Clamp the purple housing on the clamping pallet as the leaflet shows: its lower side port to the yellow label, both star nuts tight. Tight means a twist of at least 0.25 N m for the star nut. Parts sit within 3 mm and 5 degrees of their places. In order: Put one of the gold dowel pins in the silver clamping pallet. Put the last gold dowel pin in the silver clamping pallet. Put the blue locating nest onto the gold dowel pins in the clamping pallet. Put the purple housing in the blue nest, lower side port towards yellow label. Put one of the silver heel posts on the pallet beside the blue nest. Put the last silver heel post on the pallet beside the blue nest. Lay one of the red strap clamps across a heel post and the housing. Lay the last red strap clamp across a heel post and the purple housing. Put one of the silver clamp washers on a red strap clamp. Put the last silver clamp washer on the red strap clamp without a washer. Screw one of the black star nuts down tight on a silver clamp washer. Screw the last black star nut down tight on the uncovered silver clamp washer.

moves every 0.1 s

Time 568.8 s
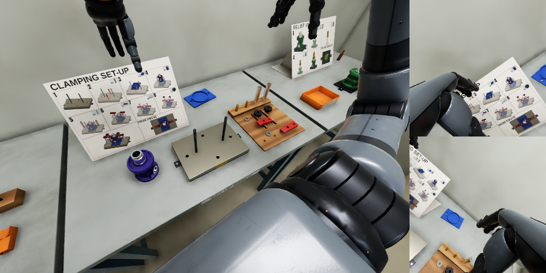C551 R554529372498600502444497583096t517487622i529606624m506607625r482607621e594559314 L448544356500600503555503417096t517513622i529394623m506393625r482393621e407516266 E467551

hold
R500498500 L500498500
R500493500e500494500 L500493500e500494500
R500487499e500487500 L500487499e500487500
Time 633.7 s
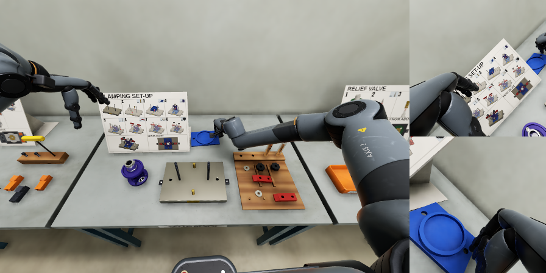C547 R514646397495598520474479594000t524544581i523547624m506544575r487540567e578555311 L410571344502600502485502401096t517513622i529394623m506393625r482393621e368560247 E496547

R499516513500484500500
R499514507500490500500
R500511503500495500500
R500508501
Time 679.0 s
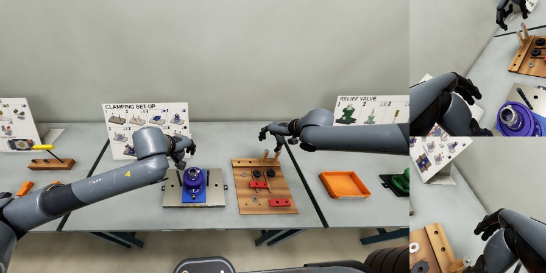C547 R569627363498600502449497586060t517508624i527585625m506584625r487540566e613530273 L475617335501600504454504411057t517490624i527416625m506416625r487460567e385586271 E496547

R505511507t500509500i499491500m500495500 L458481527
R502507502t500502500i500496500m500495500 L455485522
Rt500502500i500497500 L451488514499500499500
Rt500498500m500499500 L448492502
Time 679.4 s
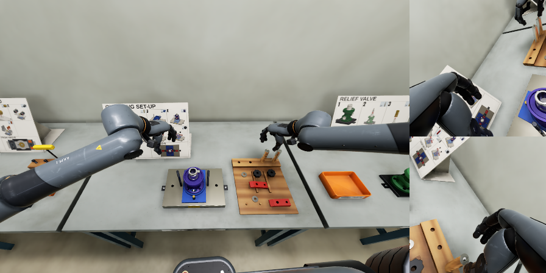C547 R570630365498600503449497586046t517515624i526578625m506577625r487540566e613532275 L455610345502600502453503412057t517490624i527416625m506416625r487460567e377576264 E496547

Rt500508499i500494499m500496499r500500499 L447496491
Rt500501500i500499500m500499500r500500501 L449498482
Rt500502500 L453498478
R501500499t500499500i500502500r500500501 L462500479499499500500
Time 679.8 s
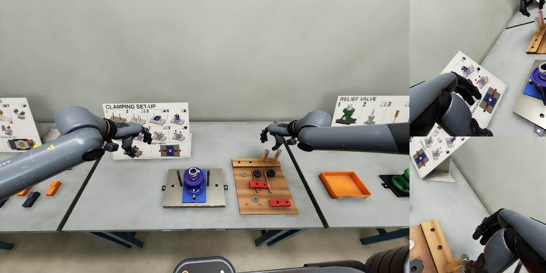C547 R570630365498600503449497586041t517518624i526575625m506575625r487540567e613532275 L433609339503600503454504411057t517490624i527416625m506416625r487460567e368560245 E496547

R502500499m500501500 L469502482
L471503485
L474505487e504463481
L476507489499501500500e501495481
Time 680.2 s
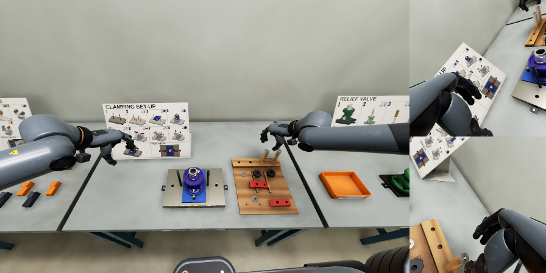C547 R571630365498600503449497586041t517518624i526576625m506576625r487540567e613532275 L420610332503600502454503411057t517490624i527416625m506416625r487460567e367541234 E496547

L475508490
L476509492
R499500501 L481513494
R499500501 L489511497
